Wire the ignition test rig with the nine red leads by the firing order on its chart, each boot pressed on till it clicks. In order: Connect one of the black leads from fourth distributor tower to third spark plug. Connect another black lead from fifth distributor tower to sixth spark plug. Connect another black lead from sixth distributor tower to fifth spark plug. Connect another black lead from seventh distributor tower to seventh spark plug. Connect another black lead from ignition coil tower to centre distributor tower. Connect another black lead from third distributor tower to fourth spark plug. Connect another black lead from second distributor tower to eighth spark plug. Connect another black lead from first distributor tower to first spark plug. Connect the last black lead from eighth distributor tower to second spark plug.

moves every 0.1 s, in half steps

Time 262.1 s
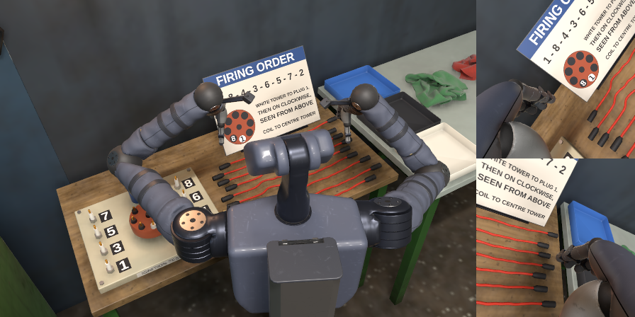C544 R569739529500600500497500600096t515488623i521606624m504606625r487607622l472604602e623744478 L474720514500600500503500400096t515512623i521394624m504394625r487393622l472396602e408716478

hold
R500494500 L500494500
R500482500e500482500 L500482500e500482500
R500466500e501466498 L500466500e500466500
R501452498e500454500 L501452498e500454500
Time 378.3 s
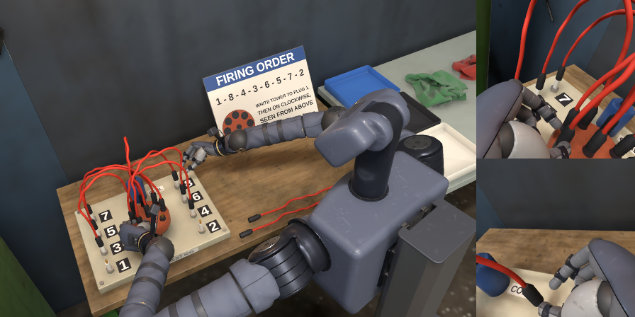C544 R441772528434562458449504586011t517529624i516565625m506545563r490543556l478542551e563723520 L412763462504560580600502493010t516468623i516432626m507455563r490457556l478458551e435715345

R600494516514504478500i500503500m500500507r500496505l501498506 L540460493472518503500i499499500m500500506r500501504l501503504
R607504513517504475500m500500506r500499504l500499504 L546464499469520503500t499504501m500500506r501503504l501501506
R608512511518504473500t499499500i499501500m500500502r500501504e578472528 L547468502469520503500m500500502r501502504l501500505
R605514508518504473500m500500502r500501503l500500502 L547468509468522505500m500500502
R602514505518506473500m500500502 L549468516468522508500m500500502r500500502l500500502e483494537
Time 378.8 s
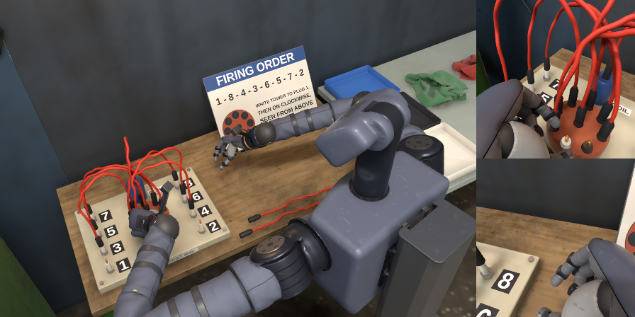C544 R470774532448581472454501589017t515525624i515568625m507544571r490542564l478540557e585718528 L424754462514580559597501475017t515475624i515431626m507456570r491461563l479461558e433710347

R603514508516506472500r500499501 L554476519468522508500r499500502
R602512513515504469500m500500502r500499501l500500502 L559490520470522509500m500500502
R603514511514504468500r500499501e553470507 L563508525471522512500r500499501
R605514508513502470500r500499501e553470504 L564522530472520513500m500500502r500499501
R609514505512500472500m500500501l501499501e562474500 L566530531475520512500
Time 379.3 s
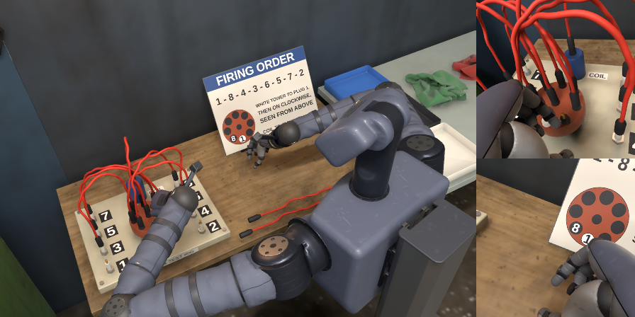C544 R499777535470595487459499591017t515524624i515569625m507544573r490540565l478540559e601711530 L440754467514594531590501456017t515476624i515431626m507456573r490460566l478461559e428712364

R609512505510500473500e567480497 L567530530475520512500
R608508504510500473500e562482493 L567530530476518515500
R604508502510498473500e559480491 L563532532477518516500
R604508502510498473500 L560534533477520516500
R607510501512500472500 L560534533476520518500
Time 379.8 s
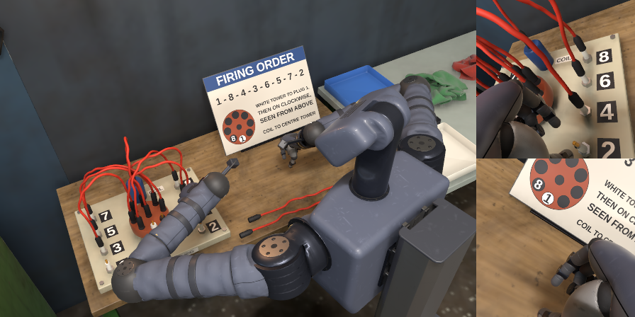C544 R529780537493600498458499591017t515524624i515569625m507544574r490540566l479539560e619706528 L457763474504600507580501440017t515476624i515431626m507456574r490460566l478461559e429718389

R609510503512500472500 L563536532478520519500
R607508506510498473500 L564536530478520519500e527512593
R604510506510498473500 L563534528480520520500e535506593
R604510506513500473500 L563530528481520521500
R605510500513500473500 L562532526481520521500
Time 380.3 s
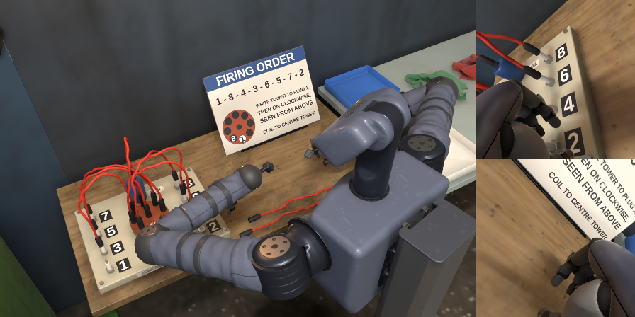C544 R559782539518598509458499591017t515524624i515569625m507544574r490540566l479539560e636704521 L474772482485598488567501426017t515475624i515431626m507456574r490460566l478461559e438722414

R606510496510500473500 L563536525480520523500
R606512496510500473500 L564536523482520524500
R604514499512498474500 L563536520485520523500
R596516504511498476500 L559538520487520523500e562510563
R589518504510500478500 L556538518488518521500e562510555
